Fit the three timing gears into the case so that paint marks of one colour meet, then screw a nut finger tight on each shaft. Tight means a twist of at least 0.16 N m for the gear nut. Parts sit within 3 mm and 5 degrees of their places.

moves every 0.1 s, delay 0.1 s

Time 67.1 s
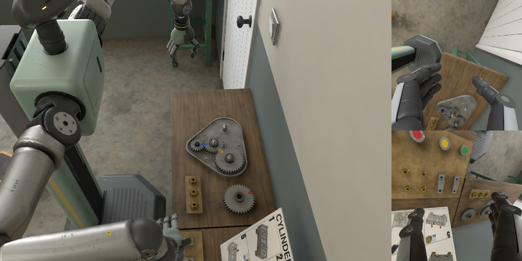C552 R487730333508588546460461583126t500425645i523574647m500574647r477574647e407657294 L486724525500600500594500534060t500540645i523462647m500462647r477462647e435642575

R520518543509482492500
R519517547508480492500e535533502
R519513549506479492500e539527505
R519510551505478491500e543520509
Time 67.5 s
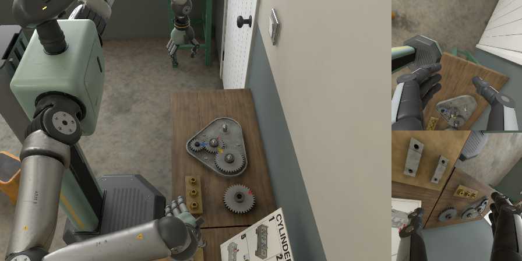C552 R496738352502582558434458562126t500425645i523574647m500574647r477574647e421670294 L486724525500600500594500534060t500540645i523462647m500462647r477462647e435641575

R520507555503475490500e548515512
R518505552501476490500e548508515 Le499502499
R516500549500475489500e548500518
R514498546498475489500e548492521
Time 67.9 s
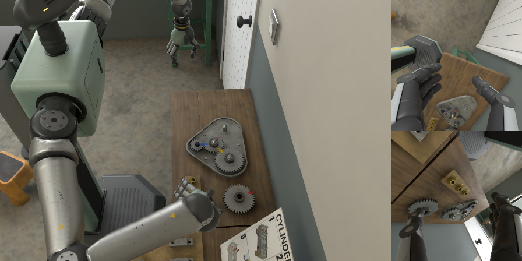C552 R504740375492580559411468532126t500425645i523574647m500574647r477574647e442674301 L486724526500600500594500534060t500540645i523462647m500462647r477462647e434641575

R510500538496477490500e543488522
R511497533495477490500e541483524 Le500502500
R510497527493477490500e538479525
R510496521492478490500e533476526 Le501503500
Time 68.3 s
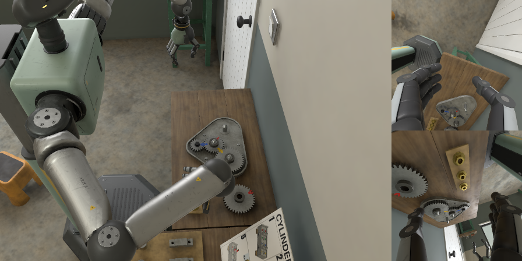C552 R509740390485586549401483499126t500425645i523574647m500574647r477574647e460667311 L486725526500600500594500534060t500540645i523462647m500462647r477462647e434642575

R510493515491480490500e529471526
R511494510490482490500e525469526
R511495505490483491500e521470526
R512492501490484492500e517470526
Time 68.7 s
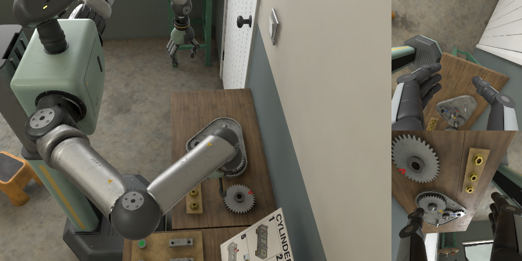C552 R514738394486594532404495472126t500425645i523574647m500574647r477574647e470654321 L486724526500600500594500534060t500540645i523462647m500462647r477462647e435641575

R512491497489486492500e513470525
R511491495489488492500e509472523
R511489494490489493500e507474521
R511489492491490494500e505477520
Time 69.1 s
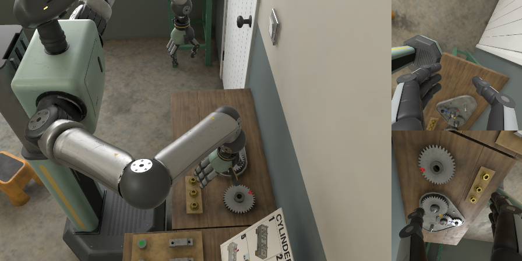C552 R520734392493599514411500454126t500425645i523574647m500574647r477574647e474641331 L486724526500600500594500534060t500540645i523462647m500462647r477462647e434641575

R510490491492492495500e504480517
R508491492493494496500
R507492493494495497500e502485513
R505494494496496497500
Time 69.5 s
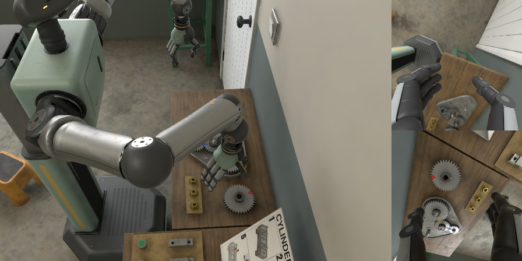C552 R524730388498600503416500445126t500425645i523574647m500574647r477574647e475633337 L486724526500600500594500534060t500540645i523462647m500462647r477462647e435641575

R503495496497497498500
R500497497
hold
hold
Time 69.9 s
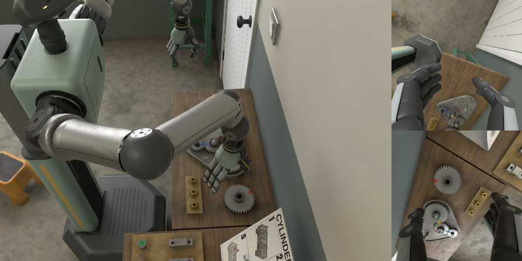C552 R525729387499600500418499443126t500425645i523574647m500574647r477574647e475632338 L486724526500600500594500534060t500540645i523462647m500462647r477462647e434641575

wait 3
R498499499
hold
hold
R501501499500498500500t500501500i500499500m500499500r500499500
R503504499500495500500t500504500i500496500m500496500r500496500
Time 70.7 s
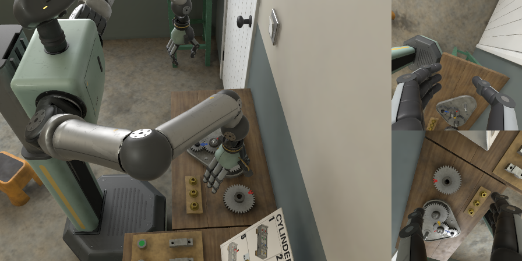C552 R525729387499600500418500443126t500425645i523574647m500574647r477574647e475632338 L486724526500600500594500534060t500540645i523462647m500462647r477462647e434641575

R505507498499492500500t500508500i500492500m500492500r500492500
R508510497499489500500t500510500i500490500m500490500r500490500
R510513497500486501500t500510500i500490500m500490500r500490500
R511515497499484501500t500508500i500490500m500490500r500490500
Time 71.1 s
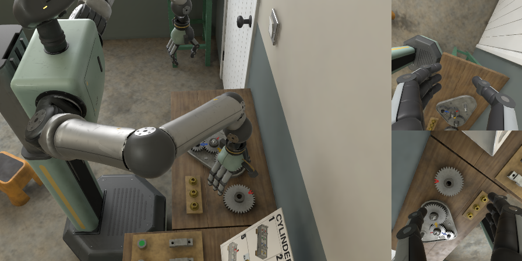C552 R529733386499600499427498432113t500433646i523564647m500564647r477564647e478634341 L486724526500600500594500534060t500540645i523462647m500462647r477462647e434641575

R511516497499483500500t500507499i500489499m500489499r500489499e511513510
R510517497499483500500t500506499i500489499m500489499r500489499
R508518497499483500500t500506500i500489500m500489500r500489500e509516507
R507517498499484500500t500507499i500490500m500490500r500490500
